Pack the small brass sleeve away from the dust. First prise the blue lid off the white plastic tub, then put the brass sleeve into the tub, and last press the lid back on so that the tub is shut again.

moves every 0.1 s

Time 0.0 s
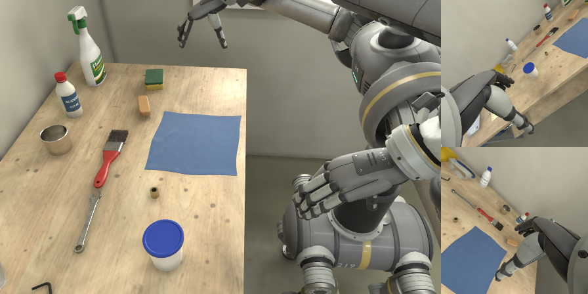C544 R490593428500600500400500507081t513490603i518589604m503590605r489590602l476588586e526586497 L541595316500600500600500493081t513510603i518411604m503410605r489410602l476412586e595617286

hold
Lt500501500i500498500
Lt500507497i500492496m500495498r500498499
Lt500514493i500488493m500490494r500492496l499496497
Lt499517489i500483489m500483488r500486492l499491493
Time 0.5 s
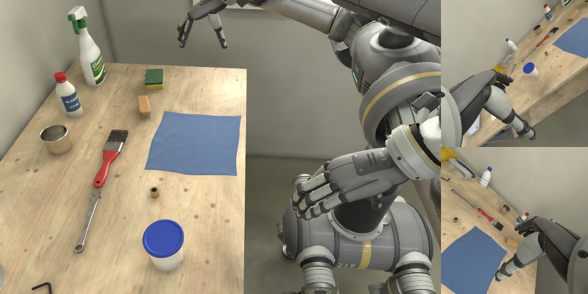C544 R490593428500600500400500507081t513490603i518589604m503590605r489590602l476588586e526586497 L541595316500600500600500493081t513520599i518404601m503404601r489405600l476411585e595617286

Lt500514489i500485489r500485490l498485486
Li500489491m500491493l499487488
Lt500504496m500494496r500494495
Li500497496r500495496
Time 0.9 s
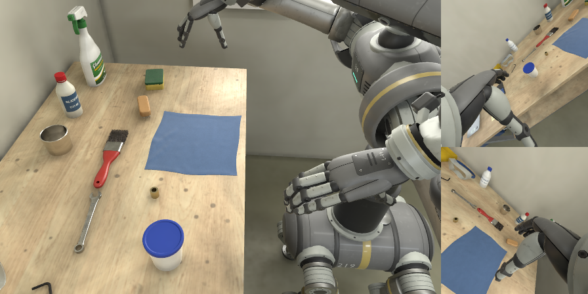C544 R490593428500600500400500507081t513490603i518589604m503590605r489590602l476588586e526586497 L541595316500600500600500493081t512531590i518391591m503391592r489392590l475398574e595617286

Lt500500499i500500499m500500501r500499499l500499499
R499502497499500500500 L497502501t500497503i500507505m500505504r500506504l501504505
R498506493497499500500e500501501 L491506503t500493506i500508507m500509507r500506504l501505505e505498500
R495513486494499500500e501500502 L482512505t500490507i500505504m500506504r500506504e506498500
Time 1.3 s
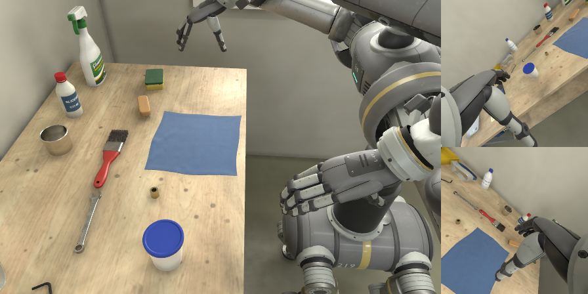C544 R490595426500600497400500506081t513490603i518589604m503590605r489590602l476588586e526586497 L538597317500600500600500493081t512527594i518397596m503396597r489396593l476402578e596617286

R493520479490498499500e501501502 L473517508500501501500t500492506i500505503m500506504r500505504l500502502e503498500
R491526471486497499500e498510499 L466521509t500499500i500504502
R489530467484497499500 L463524510500501501500t500501499i500503502m500503502r500503502l500501501
R488532465484497499500 L463524511t500501500
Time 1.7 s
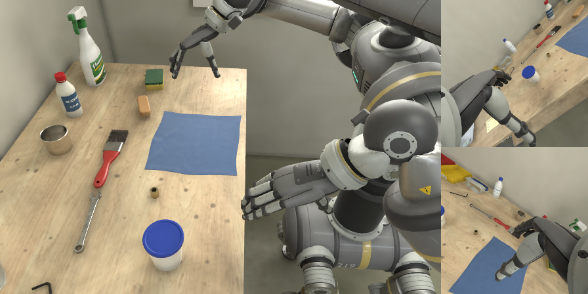C544 R485607412502597476400503502081t513490603i518589604m503590605r489590602l476588586e525591496 L524606321500600500600500492081t512523596i518401598m503401600r489400596l476403579e596615286

R488533465484497499500 L463524511500501502500t500499501
R489532465483497500500 L463523510t500498501
R489532465483497500500 L463523510i500502501m500501500
R488533465483497499500 L463524511501501501500t500491504i500506503m500503501
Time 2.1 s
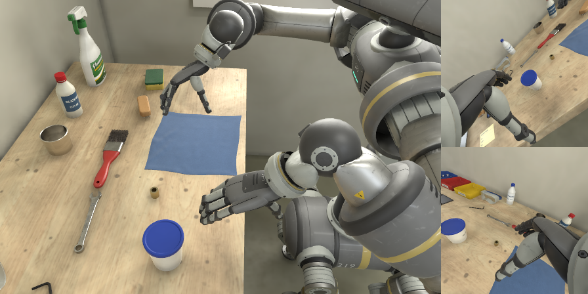C544 R481621396505588453400504496081t513490603i518589604m503590605r489590602l476588586e523605491 L507617326498600500600502491081t513520598i517402599m503402600r489401597l476403579e592609285

R488533465484497499500 L463524511t500499501i501500500m500500501
R489533465484497499500 L463524510500500502500i500498499m500499500
R489533465483497500500 L463523510500500502500
R489533464483497500500 L463523510500501502500
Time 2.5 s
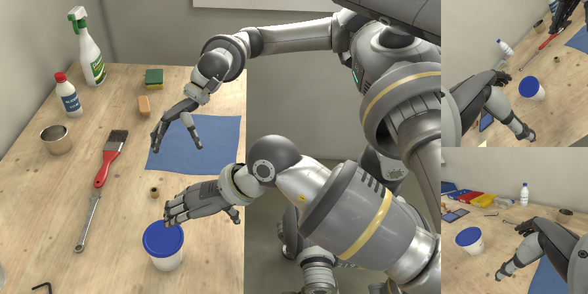C544 R476635379509574433401503490081t513490603i518589604m503590605r489590602l476588586e523621484 L491627330497600500599503490081t513519599i518402599m503401600r489401597l476403579e583599285

R488533464483497499500 L463524510
R488534464484498499500 L464523510
R488534465484498499500 L465522510501501501500
R489531466484497500500 L471518508e473490511
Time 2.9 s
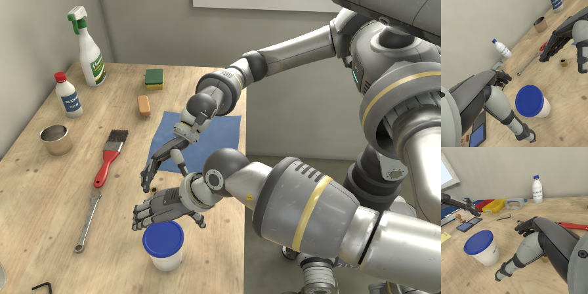C544 R471649363514555418401502485081t513490603i518589604m503590605r489590602l476588586e526635472 L476637335496600501599504488081t513520598i518402599m503401600r489401597l476403579e570589290

R490529469485497500500 L480512505500500501500e481495508
R492523476489498499500 L489506503
R495514485493499499500 L496501501500500501500
R498506492496500500500 L500500500
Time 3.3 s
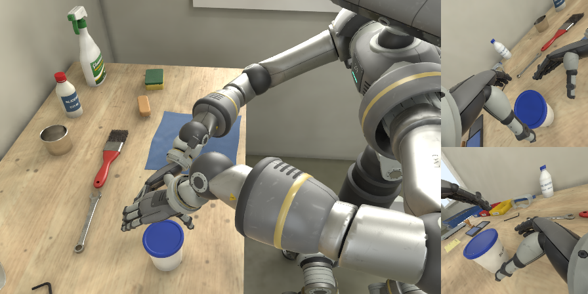C544 R468657354516543411402500482081t513490603i518589604m503590605r489590602l476588586e528640462 L472639336495600501599505488081t513520598i518402599m503401600r489401597l476403579e564587292

R499503497
hold
L500500501
hold
hold
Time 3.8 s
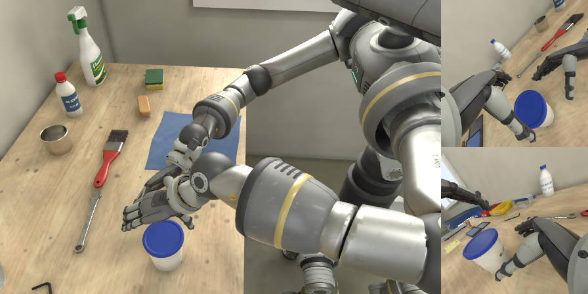C544 R468657353516542411402500482081t513490603i518589604m503590605r489590602l476588586e529640461 L472640336495600501599505488081t513520598i518402599m503401600r489401597l476403579e564587292

R500501499 L500501500
R501503495e499497496 L500505500
R503507488e498494491 L500510500
R504512479e497492483 L500516500
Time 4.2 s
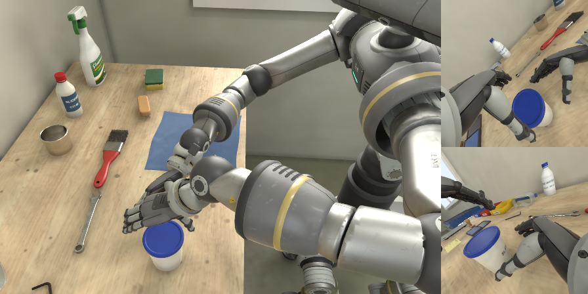C544 R468659350516542411402500482081t513490603i518589604m503590605r489590602l476588586e528639459 L472642336495600501599505488081t513520598i518402599m503401600r489401597l476403579e564587292

R505515473e498491475 L500521500
R505512472e501492472 L500522500
R504506474e503494473 L500520500
R504503479e504497477 L501516500
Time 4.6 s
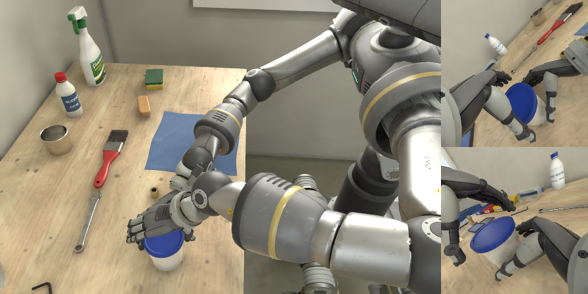C544 R471664338516542411402500482081t513490603i518589604m503590605r489590602l476588586e528636448 L472652336495600501599505488081t513520598i518402599m503401600r489401597l476403579e562589292

R503502484e504499483 L500512500
R501500492e502499491 L500506501
Re500500497
L500500500
hold
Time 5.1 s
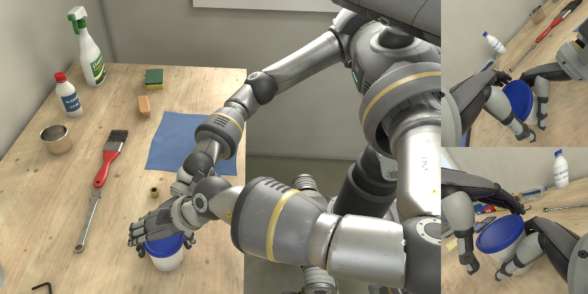C544 R471664335516542411402500482081t513490603i518589604m503590605r489590602l476588586e529635444 L472654336495600501599505488081t513520598i518402599m503401600r489401597l476403579e562590292

R500501500
hold
hold
R500501500
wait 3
Rt500503501i500497501m500497500r500497500l500498501 Lt500497502i500503502m500504502r500503502l500503503
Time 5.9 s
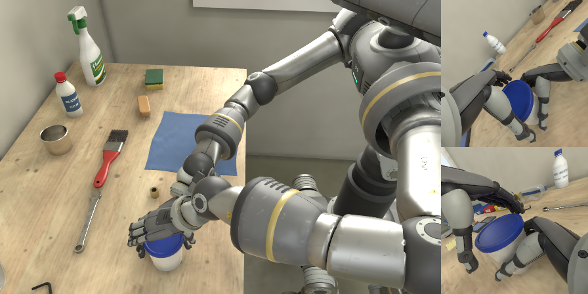C544 R471664335516542411402500482081t513490603i518589604m503590605r489590602l476588586e529635443 L472654336495600501599505488081t513520598i518402599m503401600r489401597l476403579e562590293

Rt500505501i500495501m500495500r500495500l500497502 Lt500493504i500506504m500507504r500507504l500507505
Rm500495500r500495500 Lt500490505i500509506m500510505r500509505l500509506
Rt500504500i500495500m500495500r500495500 Lt500489504i500511505m500511503r500511504l500509506
Rt500505500i500495500m500495500r500495500l500497502 Lt500491503i500505502m500511502r500511502l500508505
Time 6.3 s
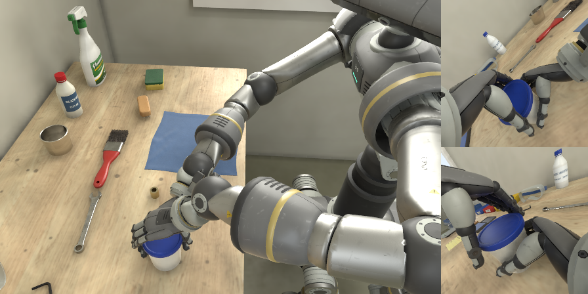C544 R471664335516542411402500482076t513495604i518583605m503584605r490584602l476585587e529635443 L472654336495600501599505488081t512513602i518407603m503411605r490410602l476412586e562590293

Rt500505500i500495500m500495500r500495500l500496502 Lt500499500i500502500m500511500r500510501l500506504
Rt500506500i500495500m500495500r500495500 Lt500494502i500505502m500501500r500504500l500503501
Rt500501500i500495500m500495500r500495500l501497501 Lt501478505i500512504m500503501
Ri500495500m500495500r500495500l501497501 Lt501463504i500519505m500506501r500503500
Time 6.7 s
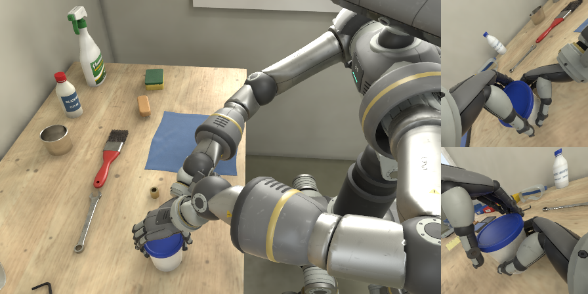C544 R471664335516542411402500482067t513498604i518577605m503578605r490577602l477581590e529635443 L472654336495600501599505488081t513513602i518410604m503415605r489417602l476418589e562590293

Ri500501500m500495500r500495500 Lt501459502i499521504m500510500r500505501
Rt500509501i500497500m500499500r500496500l500497501 Li499521504m500511500r500506501
Rt501524500i500489501m500496500l500494502 Lt499465501m500512500r501507501
Rt502536496i500481499m500491499r500496500
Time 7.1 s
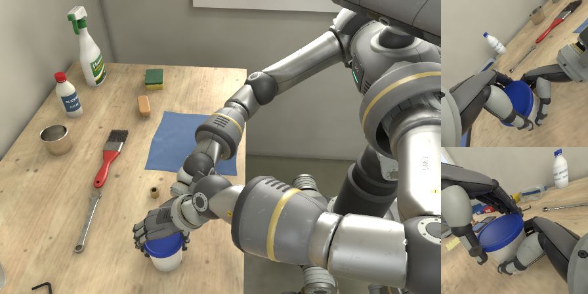C544 R471664335516542411402500482064t513500604i518577605m503577605r490574602l477576591e529635443 L472653336495600501599505488081t514507604i517412605m503415606r489417602l476418588e562590292

Rt502539494i500478499m500489499r500495500
Rm500488499r500494500
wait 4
R499499499 Lt498466501
hold
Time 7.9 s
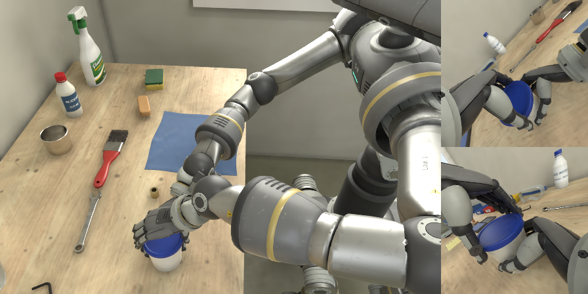C544 R471664335516542411402500482063t513501605i518577605m503576605r489574602l477573592e529635443 L472653336495600501599505488081t513507604i517412605m503415606r489417602l476418588e562590292

hold
hold
R500500500 L501501500500500501500
R500501500 L501499499500500502500
R500502500 L500498499500500503500
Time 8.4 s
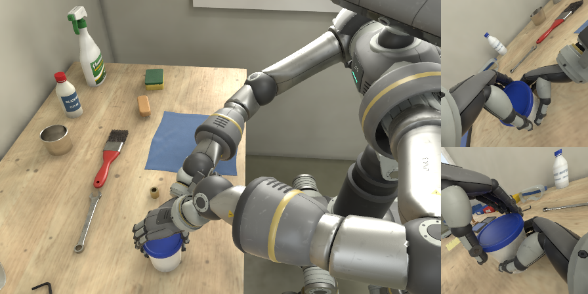C544 R471664335516542411402500482063t513501605i518577605m503576605r489574602l477573592e529635443 L472653336493600501599507488081t513507604i517412605m503415606r489417602l476418588e562590292

R500503501 L500497500500500503500t497466501m501513500
L500496501500500503500
L500495501500500504500
L500494500500501504500
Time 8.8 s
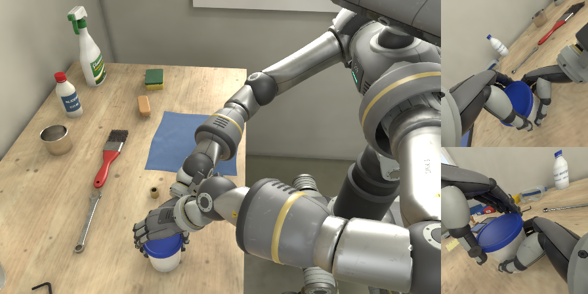C544 R471664335516542411402499482063t513501605i519576605m504576605r490575602l477573592e529635443 L472653336490599501599510489081t512507604i517413605m503414606r489417602l476418588e564591291

L500493500501501504500
L499493501501501504500
L499493501500500505500
R501501500 L501498499500500504500
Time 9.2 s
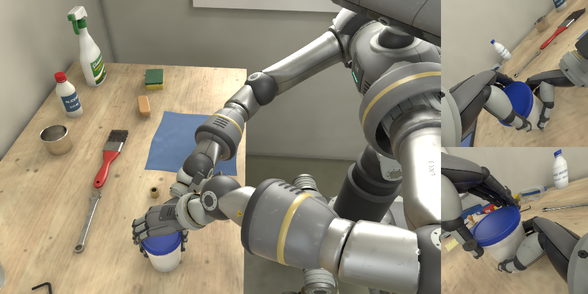C544 R471665335516542411402499482062t514502605i518577605m504576605r489574602l477573592e529635443 L471650336484599502598516488081t510507604i518413605m504414606r489416602l476418588e566592291

R501500499 L501498499500500503500
L501496499t501464501i499518502m500517499r502511501l500502501
R500499500 L500494500500500500500l501504502
L500495500500500499500i498516502r503511501
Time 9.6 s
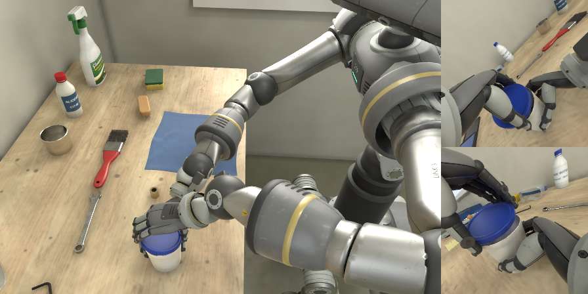C544 R471664335516542411402500482062t514502605i518577605m504576605r489574602l477573592e529635443 L472648336482598502598518488076t511506604i519418606m503416606r488416602l476419589e567592290

R500499500 Lt501462501l500502501
hold
hold
R500498500 L500496500
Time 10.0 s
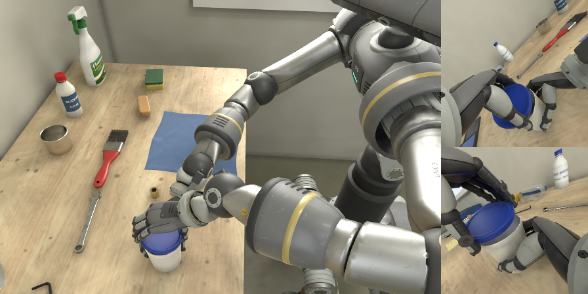C544 R471664335516542411402500482062t514502605i518577605m503576605r489574602l477573592e529635443 L472647336482598502598518488077t512506604i519418606m503416606r489417602l476420590e567592290

R501496501i499478499r501494500 L500490499
R502496504 L501484495
R504498507 L502482489
R507498511e499507517 L502487479
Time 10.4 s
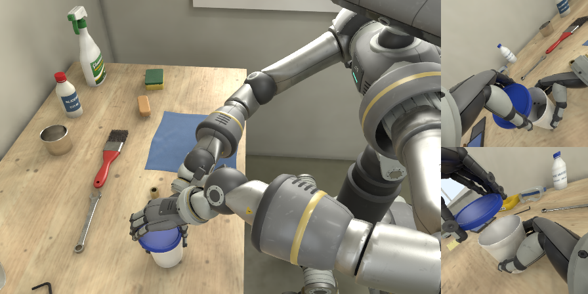C544 R472663337516542411402500482062t514502605i517577605m503576605r489574602l477573592e529637446 L472641332482598502598518488077t512506604i519418606m503416606r489417602l476420590e570592289

R508499514e499507522 L502492471
R508501515e500509521 L503495467i497514502r503511501
R508502513t500537494e502509518 L503496466
R505502509 L503497466
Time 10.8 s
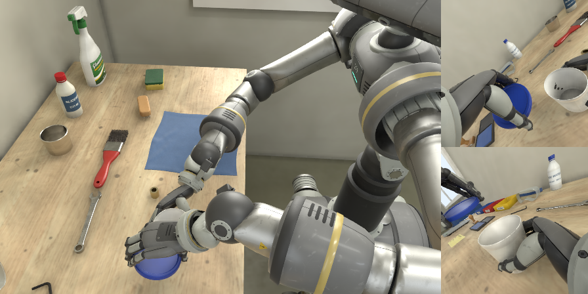C544 R475663343516542411402500482063t514502605i517577605m503576605r489574602l477573592e529640455 L473639318482598502598518488077t513506604i518417606m503416606r489417602l476420590e577596287

R503503505 L503497468
L502498476
R500502500 L501499485
L501499493t498463501
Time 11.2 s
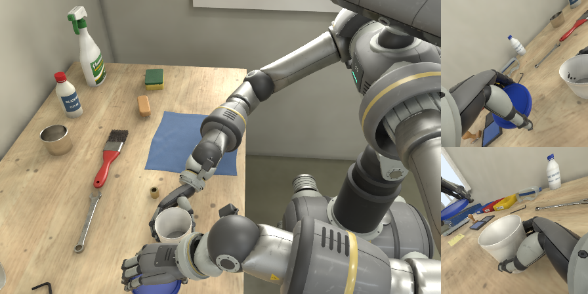C544 R476664344516542411402500482063t513502605i517577605m503576605r489574602l477573592e530641456 L474638309482598502598518488077t513506604i518417606m503416606r489417602l476420590e580599286

hold
hold
Rt499537494r502494500
Rt499528497i499483499m500491499r501496500
Rt500510500i500494500m500497500r500498500
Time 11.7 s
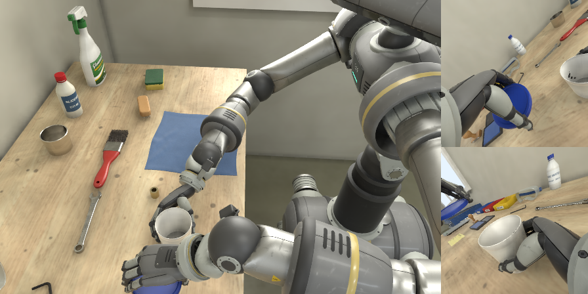C544 R476664344516542411402500482063t512502605i517577605m503576605r490574602l477573592e530641456 L474638309482598502598518488077t513506604i518417606m503416606r489417602l476420590e581599286

Rt501500500i500501500m500501500r499500500
Rt501500500r500501500l500501500
Rt501500500i500501500m500501500r500501500l501500500
Ri500501500m500501500r500501500l500501500
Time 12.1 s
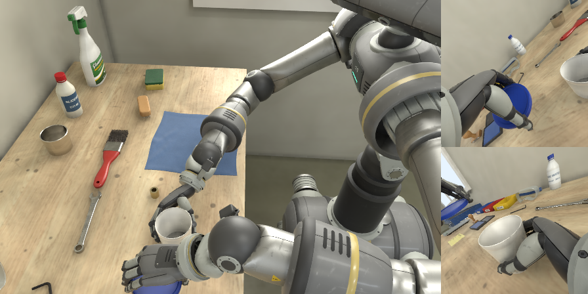C544 R476664344516542411402500482067t513499604i517579605m503578605r489575602l477574592e530641456 L474638309482598502598518488077t513506604i518417606m503416606r489417602l476420590e581599286

Rt500498500i500503500m500503500r500503500l500503499 Lt497463501i497514502r504512501l501501501
Rt500494500i500507500m500507500r500509500l499508497
Rt500491499i500508499m500509500r500512500l499512495
Ri500506499m500509500r501508500
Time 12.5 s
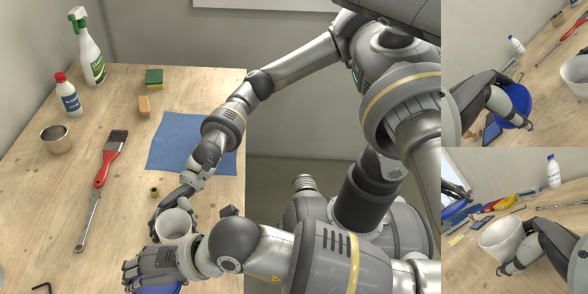C544 R476664344516542411402500482080t513493604i517586605m503585606r489584603l477580590e530641456 L474638309482598502598518488077t512507604i518417606m503417606r489417602l476420590e581599286

Rt499496499r501506500l500508496 Lt497463501l501503501
Rl500504498
hold
Li497513502l501500500
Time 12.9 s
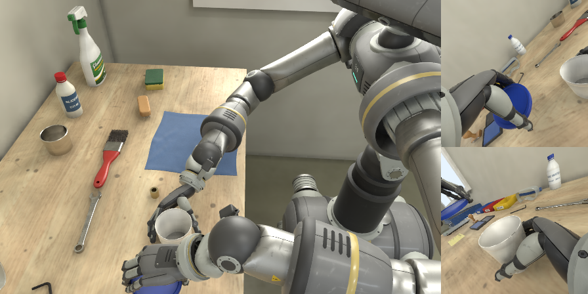C544 R476664344516542411402500482081t513489603i517589604m503590606r490590602l476588586e530641456 L474638309482598502598518488077t512507604i518417606m503417606r489417602l476421590e581599286

hold
hold
Ll501502501
hold
R500500501
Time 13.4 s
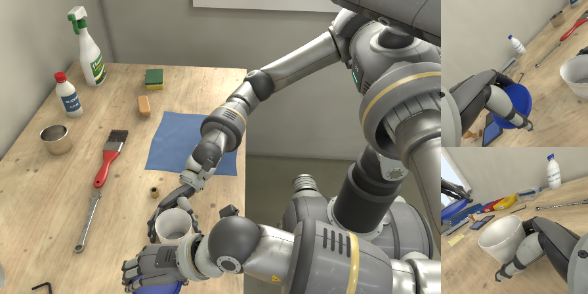C544 R476664344516542411402500482081t512489603i517589604m503590606r490590603l476588586e530641456 L474638309482598502598518488078t512507604i517416606m503417606r489417602l476421590e581599286

R499498506
R498496514e496496514
R495492525e494492526
R494489533501500501500e493488533
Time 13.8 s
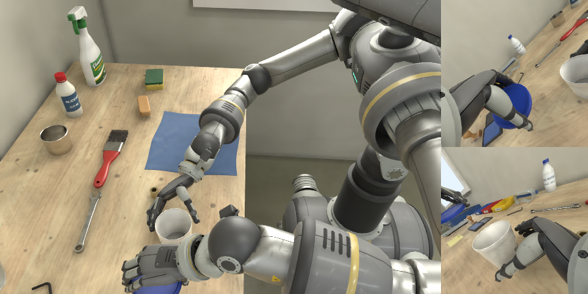C544 R474662352516542411402500482081t512489603i517589604m503590606r490590603l476588586e528640462 L474638309482598502598518488078t512507604i517416606m503417606r489417602l476421590e581599286

R493489531504498502500e490478530
R493491524508496504500
R492494516512495505500
R492497510515494506500 Lt496464501i498512502
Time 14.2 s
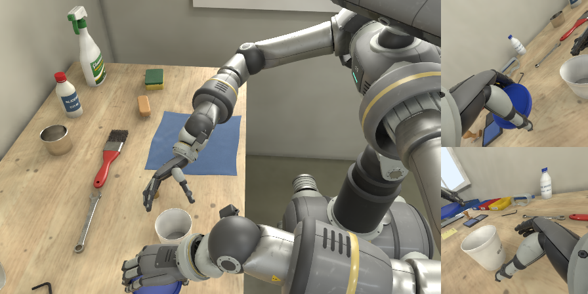C544 R471659362518555419403496477081t512489603i517589604m503590606r490590603l476588586e523628472 L474638309482598502598518488078t512507604i517416606m503417606r489417602l476421590e581599286

R492497508516493507500
R493497508516493507500
R493497509516494507500
R493497509516493507500
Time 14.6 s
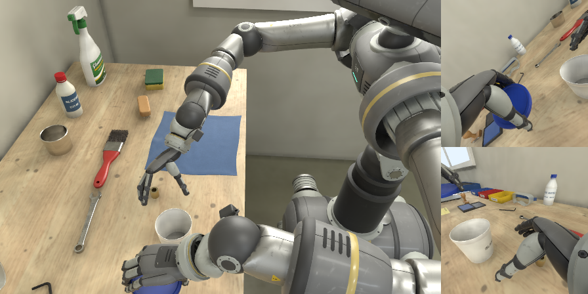C544 R468658366518575436406493466081t512489603i517589604m503590606r490590603l476588586e519611470 L474638309482598502598518488078t512507604i517416606m503417606r489417602l476420590e581599286

R492497508516493507500
R493498507516493507500
R493498508516494507500
R493498508516494507500
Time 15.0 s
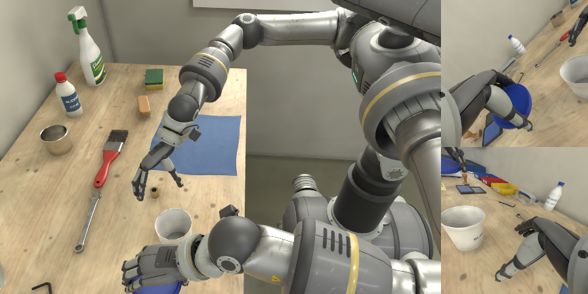C544 R464658370514590458411493455081t512489603i517589604m503590606r490590603l476588586e519603466 L474638309482598502598518488078t512507604i517416606m503417606r489417602l476420590e581599286

R493498507516494507500
R493498507515493507500
R493498508515493507500
R493499508516494507500e501497490
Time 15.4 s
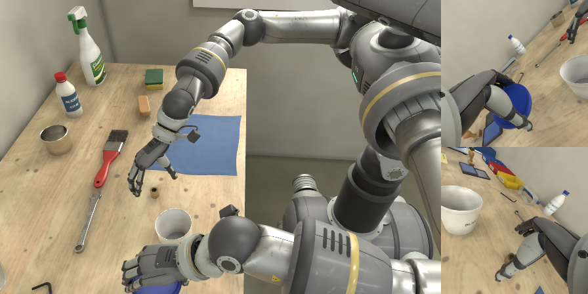C544 R461657375507598481417496445081t512489603i517589604m503590606r490590603l476588586e519599461 L474638309482598502598518488078t512507604i517416606m503417606r489417602l476420590e581599286

R494498507515494507500e500502491
R495499506513495506500e500504493
R496499505509497504500e500504495
R497500502506498502500e500503496 Lt497465501r502512502l500502501
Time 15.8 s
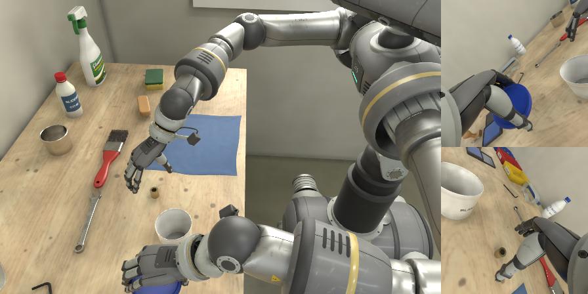C544 R459657378501600498421500439081t512489603i517589604m503590606r490590603l476588586e519600458 L474638309482598502598518488078t512507604i517416606m503417606r489417602l476420590e581599286

hold
R500500500
Lr503511501l501502501
hold
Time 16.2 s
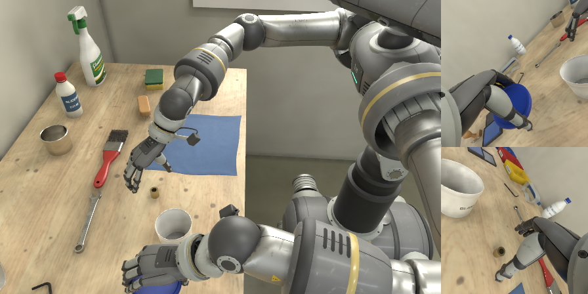C544 R459657378500600500421500439081t512489603i517589604m503590606r490590603l476588586e519600458 L474638309482598502598518488077t512506604i517416606m503417606r489417603l475421590e581600286

hold
Rm500496500
Ri498500500m500481497r500487501l500496502
Ri496500499m501459484r500459492l502478505
Rm502454465r501448471l505452493
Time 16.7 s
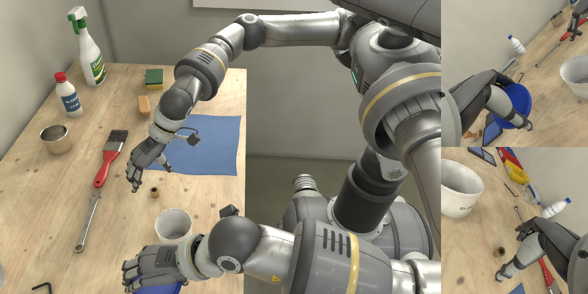C544 R459657378500600500421500439071t512489603i515588604m504557596r490560600l478573591e519600458 L474638309482598502598518488077t512506604i517416606m503417606r489417603l475421590e581600286

Rm502469462r502461457l506451469
Ri499502499r501484465l504471461
Rl501493474
Rm500499497r500500495l500501489
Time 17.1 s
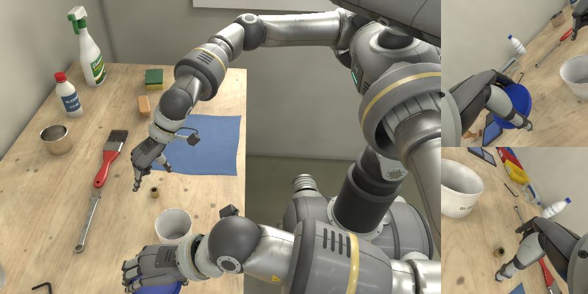C544 R459657378500600500421500439060t512489603i513586605m505537564r491533559l482532553e519600458 L474638309482598502598518488077t512506604i517416606m503417606r489417603l475421590e581600286

Rr501500498
Rm500500499r501500498
Rr500500498l500500499
Rr500500498
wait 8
Lt496466501m501517500l502502501
hold
